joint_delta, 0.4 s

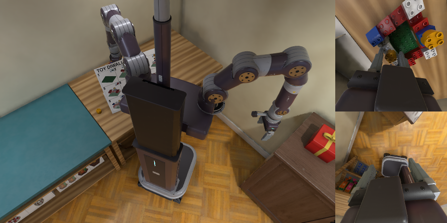R joints 74 33 29 111 0 7 -4, 146 -488 131, 0 0 -100, -94 -34 0, 94. L joints 50 51 32 79 0 19 59, 321 500 63, 0 0 -100, 95 32 0, 42. Torso joints 780. Base. Camera -558 -217 1148, 51 20 -83, 38 -93 0

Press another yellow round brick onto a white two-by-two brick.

R500501500499501500499500 L500494500504500501500500 B500500500
